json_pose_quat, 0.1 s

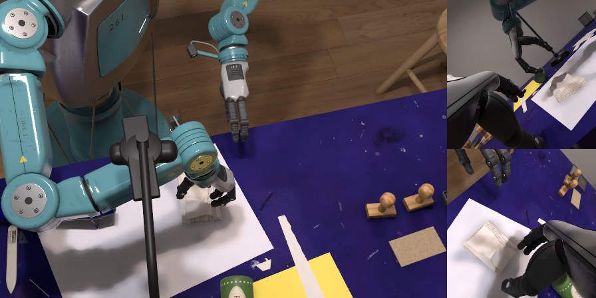R 469 -231 854, -30 -27 -91, 73 55 -40, 59, tips 15 10 124, 21 84 126, 4 84 125. L 444 -34 823, 35 -42 -83, -54 64 -55, 78, tips 15 0 124, 21 -93 126, 5 -94 125. Camera 720 -727 2065, -19 45 -88, 87 50 7
{"right": {"position": [0.469, -0.231, 0.854], "rotation": [0.077, -0.433, -0.877, 0.192], "gripper": 0.059, "thumb": [0.015, 0.010, 0.124], "index": [0.021, 0.084, 0.126], "middle": [0.004, 0.084, 0.125]}, "left": {"position": [0.444, -0.034, 0.823], "rotation": [0.099, -0.328, 0.900, -0.270], "gripper": 0.078, "thumb": [0.015, 0.000, 0.124], "index": [0.021, -0.093, 0.126], "middle": [0.005, -0.094, 0.125]}}

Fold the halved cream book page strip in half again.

{"right": {"position": [0.495, -0.216, 0.868], "rotation": [0.088, -0.430, -0.877, 0.196], "gripper": 0.068, "thumb": [0.015, 0.006, 0.124], "index": [0.021, 0.088, 0.126], "middle": [0.004, 0.089, 0.125]}, "left": {"position": [0.438, -0.008, 0.844], "rotation": [0.090, -0.330, 0.908, -0.242], "index": [0.021, -0.094, 0.126], "middle": [0.004, -0.093, 0.125]}}
